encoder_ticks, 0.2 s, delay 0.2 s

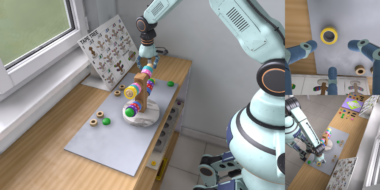R joints 20 38 89 -1 45 -80, 496 -211 108, -3 -6 -100, 49 87 -7, 62, tips 0 -39 147, 34 19 147, -34 20 147. Torso joints 255. Base. Camera 147 674 708, 31 -71 -63, -92 -40 -1
2280,2484,3057,2036,2561,1138,62,0,-39,147,34,19,147,-34,20,147,255,0,0,2048

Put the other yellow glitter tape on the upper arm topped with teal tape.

2318,2521,3064,2104,2519,1066,62,0,-39,147,34,19,147,-34,20,147,255,0,0,2048
